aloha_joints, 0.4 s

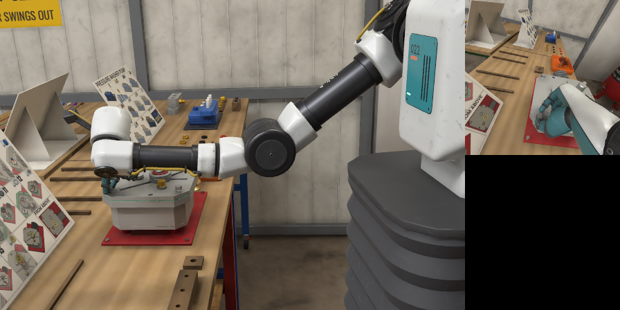R joints 47 2 50 -42 -91 118, 614 -379 1020, 37 -17 -92, -41 -91 0, 7, tips 13 32 124, 15 62 125, 7 45 63, -10 43 56, -22 42 51. Torso joints 462. Base. Camera 420 696 1442, -8 -94 -32, -99 10 -4
[0.814, 0.030, 0.866, -0.731, -1.589, 2.060, 0.07, 0.013, 0.032, 0.124, 0.015, 0.062, 0.125, 0.007, 0.045, 0.063, -0.010, 0.043, 0.056, -0.022, 0.042, 0.051, 0.462, 0.000, 0.000, 0.000]

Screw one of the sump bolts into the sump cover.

[0.608, 0.153, 1.286, -0.371, -1.380, 1.284, 0.11, 0.015, 0.029, 0.124, 0.015, 0.064, 0.125, 0.007, 0.044, 0.068, -0.010, 0.041, 0.061, -0.021, 0.040, 0.056, 0.462, 0.000, 0.000, 0.000]
